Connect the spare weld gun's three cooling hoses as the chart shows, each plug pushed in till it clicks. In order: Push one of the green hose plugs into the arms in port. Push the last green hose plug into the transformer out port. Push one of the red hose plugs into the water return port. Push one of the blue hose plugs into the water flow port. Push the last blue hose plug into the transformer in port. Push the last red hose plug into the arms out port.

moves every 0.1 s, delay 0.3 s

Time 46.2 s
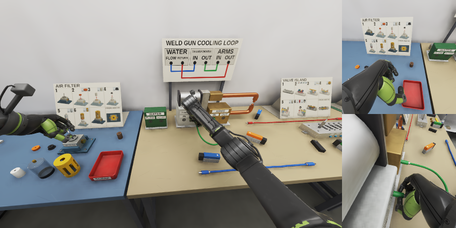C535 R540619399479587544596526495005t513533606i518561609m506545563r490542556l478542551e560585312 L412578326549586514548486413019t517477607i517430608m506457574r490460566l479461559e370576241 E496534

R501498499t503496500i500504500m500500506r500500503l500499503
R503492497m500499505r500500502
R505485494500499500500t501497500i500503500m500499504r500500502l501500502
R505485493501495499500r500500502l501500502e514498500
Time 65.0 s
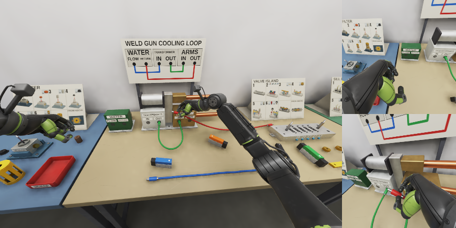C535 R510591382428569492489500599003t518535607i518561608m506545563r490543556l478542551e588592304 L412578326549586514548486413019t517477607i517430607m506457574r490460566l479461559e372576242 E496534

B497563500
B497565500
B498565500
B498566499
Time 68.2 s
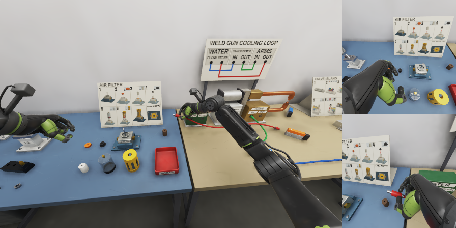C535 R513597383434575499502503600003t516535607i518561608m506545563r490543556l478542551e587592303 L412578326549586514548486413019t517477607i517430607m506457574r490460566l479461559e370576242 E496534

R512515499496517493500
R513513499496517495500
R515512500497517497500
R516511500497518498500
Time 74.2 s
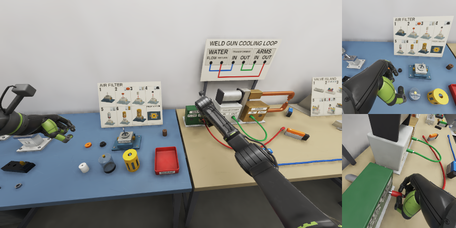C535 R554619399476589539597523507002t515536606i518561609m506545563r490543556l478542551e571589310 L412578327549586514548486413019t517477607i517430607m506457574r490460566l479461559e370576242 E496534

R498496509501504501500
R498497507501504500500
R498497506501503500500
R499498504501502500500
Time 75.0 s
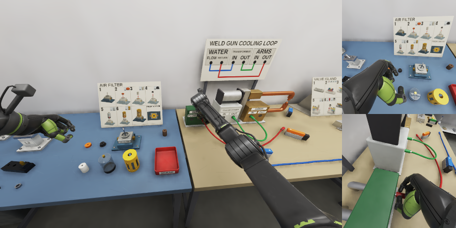C535 R553617403481589542597523495002t515536605i518562609m506545563r490543556l478542551e563583313 L412578327549586514548486413019t517477607i517430608m506457574r490460566l479461559e370576242 E496534

R500496502501497501500
R501495502501494501500
R503495502501492500500
R503496502501493500500
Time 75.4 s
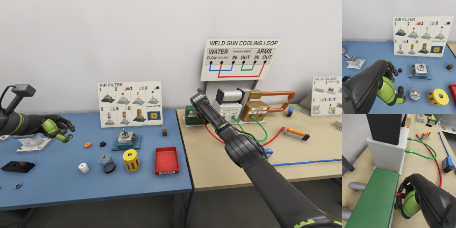C535 R552617403481589542597523494002t517536606i518562609m506545563r490543556l478542551e562582313 L412578327549586514548486413019t517477607i517430607m506457574r490460566l479461559e370576242 E496534

R503498503501496500500
R502500503
R501499502500502500500
R500499502500505500500t505519488i505479485
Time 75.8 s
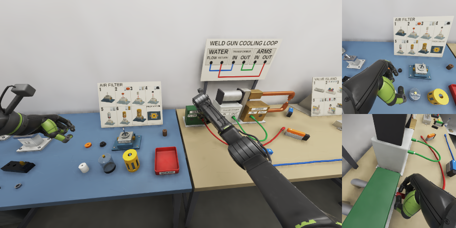C535 R553617403477589540597523503002t517536606i518562609m506545563r490543556l478542551e566584312 L412578327549586514548486413019t517477607i517430607m506457574r490460566l479461559e370576242 E496534

hold
hold
R501498502
hold
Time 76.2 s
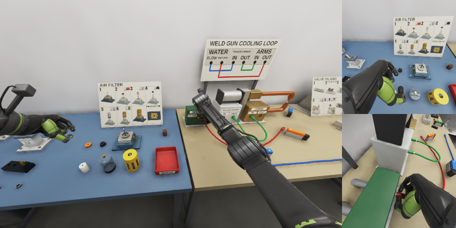C535 R553617403478589541597523501002t517536606i518562609m506545563r490543556l478542551e565584313 L412578327549586514548486413019t517477607i517430607m506457574r490460566l479461559e370576242 E496534

R501498501t504515492i504483489
R501499499t501505498i501494497
R501500495t500499500i500501500
R501501489502500500500t500496500i500503500
R501502484504501500500t499494500i499505500e518516492
R502503481505501500500t500495500m500500501r500499501l500500501
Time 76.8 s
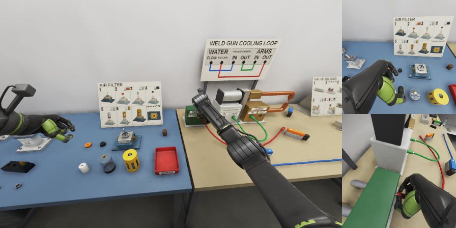C535 R553617403479589541597523500002t516536606i518562609m506545563r490543556l478542551e565584312 L412578327549586514548486413019t517477607i517430607m506457574r490460566l479461559e370576242 E496534

R501503483505501500500i500502499m500499505r500498503l500498504
R501502490t501498501m500498507r500497505l500499503
Ri500499499m500498507r500498506l501498505
Rm500500506r500500504l501500503
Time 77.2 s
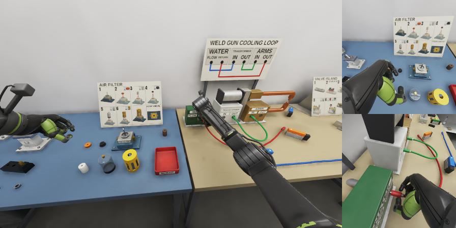C535 R553618397479586546597523501010t516531606i517566609m506545563r490543556l478542551e572590308 L412578326549586514548486413019t517477607i517430607m506457574r490460566l479461559e370576241 E496534

Rt500499500m500501504r500500504l500500503
Rt500501499i500499499m500501503r500500504l501499503
R502500499t501504498i501496498m500500501r500500502l501499502
R502501499t501505500i501495500m500500501r500500501l501499502
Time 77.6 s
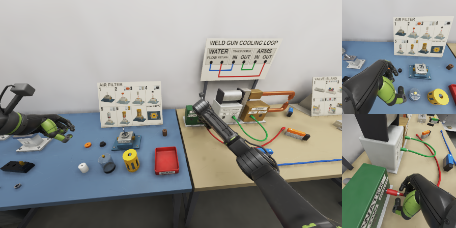C535 R553619395480585548597523500010t517529607i517566608m506543571r490540563l478540556e574593307 L412578326549586514548486413019t517477607i517430607m506457574r490460566l479461559e370576242 E496534

R502501499l500500501
Rt500502501i500496501
Ri500495500
Rt500501500i501495500
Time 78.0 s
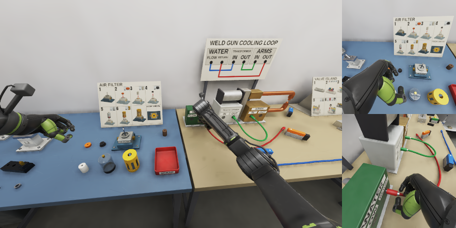C535 R553619395480585548597523500006t518532606i518563607m506543574r490540566l479539559e574593307 L412578326549586514548486413019t517477607i517430607m506457574r490460566l479461559e370576242 E496534

Rt500502500i500500499
Rt500501500i500501499
Rt500507496i501491495m500500499r500500499l500500499
Rt501514491i503483491m500500497r500500497l501500497
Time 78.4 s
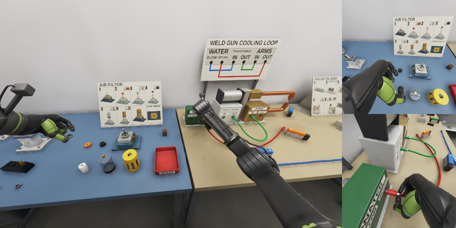C535 R554619395480585548597523500002t518534607i518558609m506543574r490540566l479539560e574593307 L412578326549586514548486413019t517477607i517430608m506457574r490460566l479461559e370576242 E496534

Rt503519487i505479487
Rt503519488m500500497r500500497l501501497
R500497502i504481487m500500497r500500497l501501497
R500496505t503520487m500500497
R500496508i505480486m500500497r500500497l500500498
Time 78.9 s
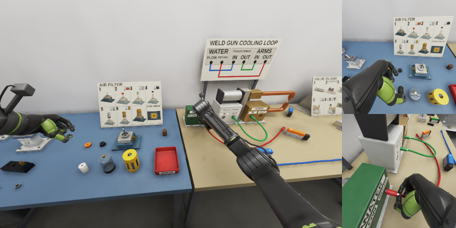C535 R553619395480585548597523500000t517536606i519556607m506543572r490540563l479539557e574593307 L412578326549586514548486413019t517477607i517430607m506457574r490460566l479461559e370576242 E496534

R500497510m500500497l500500498
R499498511m500500497r500501497l500500498
hold
R499498507i505479486m500501497l500501499
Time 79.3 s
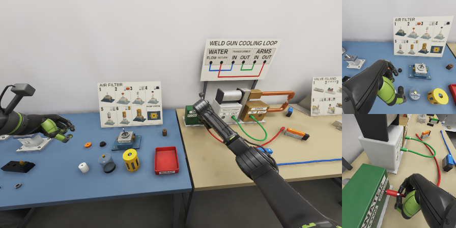C535 R554619397480586547597523500000t516537606i519557608m506543568r490540560l479540554e573592308 L412578327549586514548486413019t517477607i517430607m506457574r490460566l479461559e370576243 E496534

Rr500501498l500501499
hold
hold
R500499501t505520487m500501499r499502499l500501499
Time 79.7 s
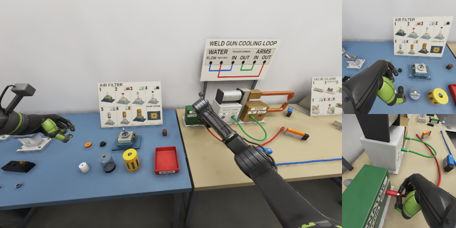C534 R553619398480586548597523500000t516537606i518557608m507544565r490541558l479540552e572591309 L412578327549586514548486413019t517477607i517430608m506457574r490460566l479461559e370576243 E496534

R501499495m500501500r499501500l500501500
R501500494t503514492i503486490m500500502r500500501l500500501
Rt502502498i501499496m500498507r500498507l501498506
R500498496t501493501i499509499m500499507r500498505l501498504
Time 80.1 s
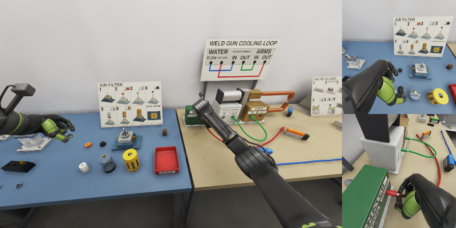C535 R554619397480585548597523500000t516537606i518556608m507545563r490543556l478541551e572592308 L412578327549586514548486413019t517477607i517430608m506457574r490460566l479461559e370576242 E496534

Rt500490502i498510500m500499508r500499504l500498506
Rt499490502i498510501m500500506r500500502
Rt500496499i500504500r500500502l500500503
Rr500500502
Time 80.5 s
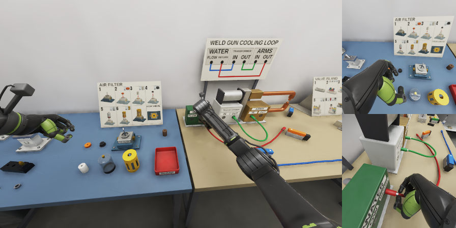C535 R553619395480585548597523500003t518534606i518560607m507544569r490541561l479540556e574593307 L412578326549586514548486413019t517477607i517430607m506457574r490460566l479461559e370576241 E496534

R502498499t500496499i500503500r500500502l501500501
R503492497r500500502
R505484494i499503500r500500502
R505480492501495500500
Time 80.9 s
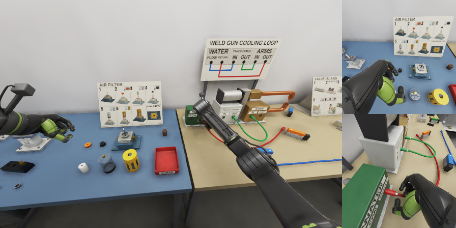C535 R553619395480585548597523500013t517527606i518567607m507543574r490540564l478539559e574593307 L412578326549586514548486413019t517477607i517430607m506457574r490460566l479461559e370576242 E496534

R506481490501490499500
R511481484502486499500
R515481478502483499500e537502484
R519486474502482499500e542502479
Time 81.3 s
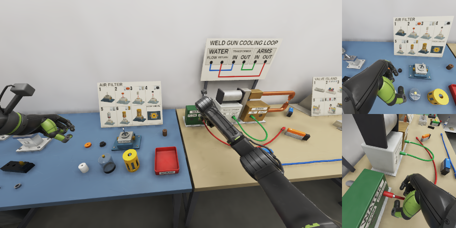C535 R555612393478585548597522505019t517523606i517570607m507543574r490540566l479539560e577592306 L412578326549586514548486413019t517477607i517430607m506457574r490460566l479461559e370576242 E496534

R522491472502481499500
R523497471501481498500
R523499472501481498500
R523501472502481499500
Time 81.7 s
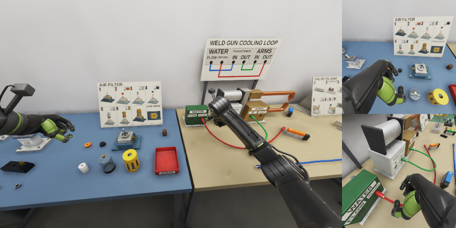C535 R561605384468584544593520530019t517523606i517570607m507543574r490540566l479539560e591593300 L412578326549586514548486413019t517477607i517430607m506457574r490460566l479461559e370576242 E496534

R524502472502482499500
R524502472502482499500
R523501473502481499500
R523501472502481499500
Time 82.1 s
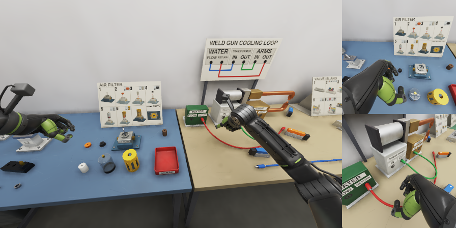C535 R571605372459584537582515555019t517523606i517570607m507543574r490540566l479539560e609594285 L412578327549586514548486413019t517477607i517430607m506457574r490460566l479461559e370576242 E496534

R523502472501481499500
R523502472501481499500
R523501472502482499500
R521500474502483499500
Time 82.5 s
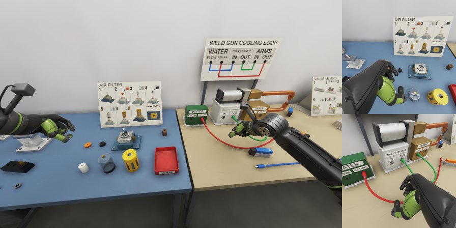C535 R581606360453584527564511576019t517523606i517570607m507543574r490540566l479539560e624588267 L412578327549586514548486413019t517477607i517430608m506457574r490460566l479461559e370576242 E496534

R519500475502483499500e507410474 L500499499
R520500475502483499500e497422482
R524499475502484499500e496456480
R524501475502484499500e499488478
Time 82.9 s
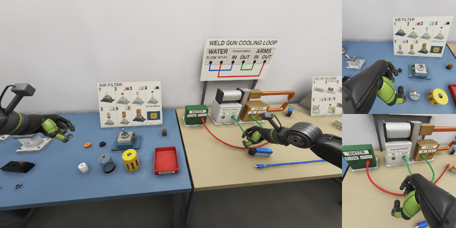C535 R589608348449585516541507591019t517523606i517570607m507543574r490540566l479539560e634565249 L412578327549586514548486413019t517477607i517430607m506457574r490460566l479461559e369576242 E496534

R524502474503482499500
R521507473502481500500
R519511475502481499500
R514519480502484499500
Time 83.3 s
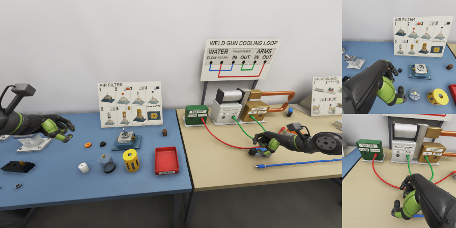C535 R599608337449586506518503598019t517523606i517570607m507543574r490540566l479539560e634544240 L412578327549586514548486413019t517477607i517430607m506457574r490460566l479461559e370576242 E496534

R510527486501490500500
R505527492
R502522497
R500514499
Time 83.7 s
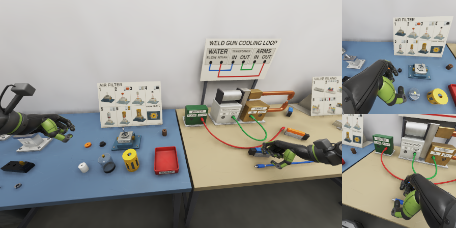C535 R607615327450586497494500600019t517523606i517570607m507543574r490540566l479539560e634547234 L412578327549586514548486413019t517477607i517430607m506457574r490460566l479461559e369576243 E496534

R499506500
hold
hold
hold
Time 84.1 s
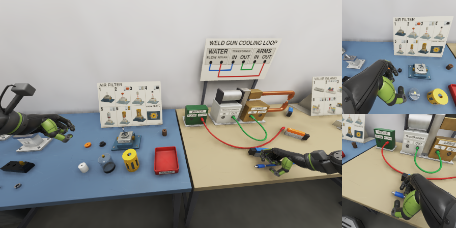C535 R608624326450586496492500600019t517523606i517570607m507543574r490540566l479539560e634550236 L412578327549586514548486413019t517477607i517430607m506457574r490460566l479461559e369576242 E496534

hold
hold
R499499500
hold
R499499500
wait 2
R502508503501499499500
R504516506
R503517506500498499500
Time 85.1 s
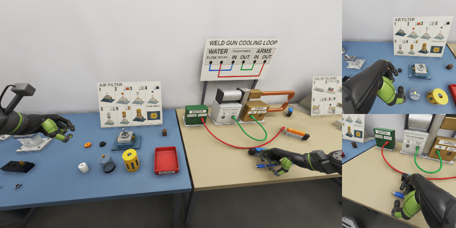C535 R608624326450586496492500600019t517523606i517570607m507543574r490540566l479539560e634551236 L412578327549586514548486413019t517477607i517430607m506457574r490460566l479461559e369576242 E496534

R501514502
R499511500500499500500
R499508499
R499505499
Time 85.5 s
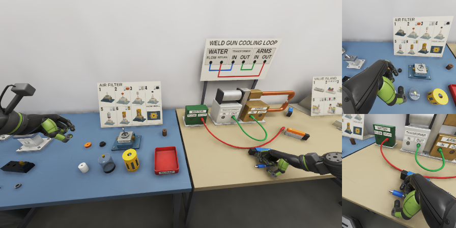C535 R609630328451587495490500599019t517523606i517570607m507543574r490540566l479539560e635554239 L412578327549586514548486413019t517477607i517430607m506457574r490460566l479461559e369576242 E496534

hold
hold
Rt500505500i500495500
hold
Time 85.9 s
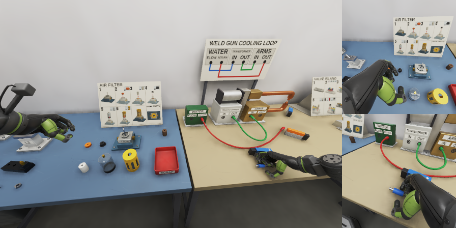C535 R609632329451587496490499599019t517523606i517570607m507543573r490540566l479539560e635556241 L412578327549586514548486413019t517477607i517430607m506457574r490460566l479461559e370576243 E496534

hold
Rt500502500i500495500
Ri500501500
Rt500502500i500501500
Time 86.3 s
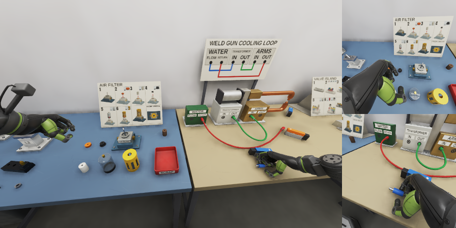C535 R609632329452587496490499599013t517527607i517567608m507543573r490540566l479539560e635556241 L412578327549586514548486413019t517477607i517430607m506457574r490460566l479461559e370576243 E496534

Rt500503500
Rt500504500
hold
Rt500503500
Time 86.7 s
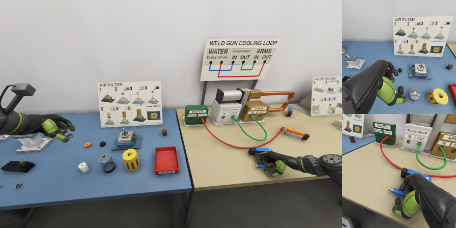C535 R609632329452587496490499599011t517529607i517567608m507543573r490540566l479539560e635556241 L412578327549586514548486413019t517477607i517430608m506457574r490460566l479461559e370576243 E496534

hold
hold
Rt500497500i500499500
Rt500499499i500496499m499500500r500500499l500500499
Rt501503498i501494498m500500498r500500497l500500498
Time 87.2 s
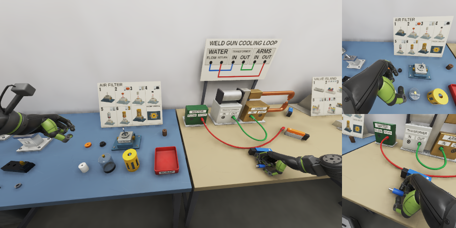C535 R609632329452587496490499599006t517534607i517567608m507543573r490540566l479539560e635556241 L412578327549586514548486413019t517477607i517430607m506457574r490460566l479461559e370576243 E496534

Rt501507497i501492497m500500497l501500497
Rt501506497i501493497m500500497r500500497
Rt501505498m500500497r500500497l501501497
Ri501495498m500500497
Rt500505498m500500497r500500497l500500498
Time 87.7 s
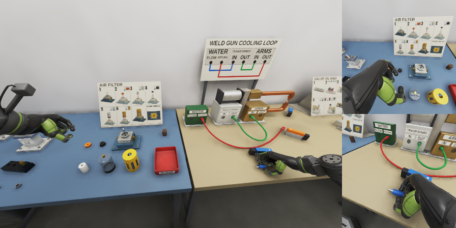C535 R609633328452587495489499599003t518535605i518562607m506543570r490540563l479539558e635556241 L412578327549586514548486413019t517477607i517430607m506457574r490460566l479461559e370576242 E496534

Ri501494498m500500497l500500498
Rt500506497m500500497r500501497l500500498
Rm500501498l500501498
R499499498t500508496i501492497
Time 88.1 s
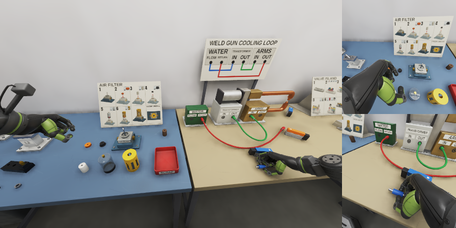C535 R609633328451587495489500599002t518536605i518561606m506543567r490540560l479540555e635556241 L412578327549586514548486413019t517477607i517430608m506457574r490460566l479461559e370576242 E496534

R495489498499501500500t501515492i502486493r499501499l500501499
R489477499498502499500t502519489i504482490l500501499
R478470503497505498500r500501499
R467469507497508499500m500501499r500501499l500501499
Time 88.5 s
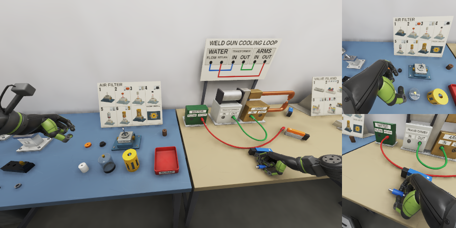C535 R609633328451587495489500599002t518536605i518561606m506544564r490541557l479540552e635556241 L412578327549586514548486413019t517477607i517430607m506457574r490460566l479461559e369576242 E496534

R462471511498511499500
R461476513498512499500
R459480514497512500500
R457481515498513501500
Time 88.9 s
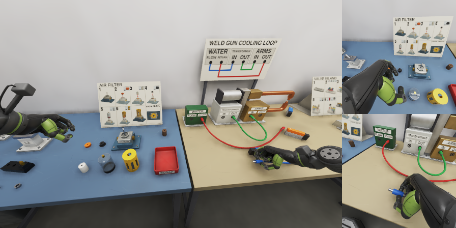C535 R600622329452588495496503600001t518537605i518560606m506545563r490542556l478541551e634551238 L412578327549586514548486413019t517477607i517430607m506457574r490460566l479461559e369576242 E496534

R456483517499514502500
R457485518499514504500
R457488520499515504500
R457492521499515502500
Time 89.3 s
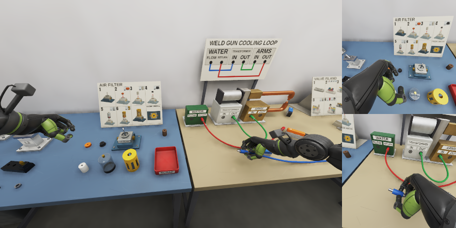C535 R582613335452587501514507599001t518537605i518560607m506545563r490543556l478542551e635553243 L412578327549586514548486413019t517477607i517430607m506457574r490460566l479461559e370576242 E496534

R456496523498514500500
R456499524498514499500
R456503524497515498500
R458506525496515497500
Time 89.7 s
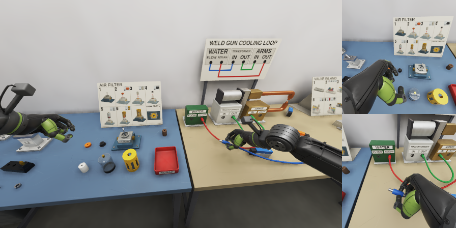C535 R563608344448585510534510593001t518537605i518560607m506545563r490543556l478542551e631576259 L412578327549586514548486413019t517477607i517430608m506457574r490460566l479461559e369576242 E496534

R462507526496516497500
R467507525496517497500
R474507524497518498500e456502534
R483506524497518499500
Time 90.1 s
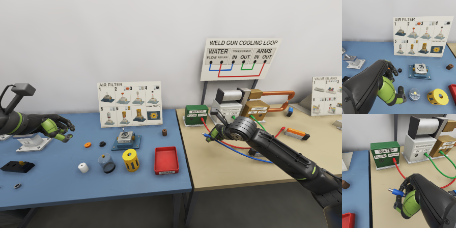C535 R545609355452586516554514583001t518537605i518560607m506545563r490543556l478542551e612593283 L412578327549586514548486413019t517477607i517430607m506457574r490460566l479461559e370576242 E496534

R491505524497518500500
R496505522498518501500
R501504521499518501500
R504504521499518501500
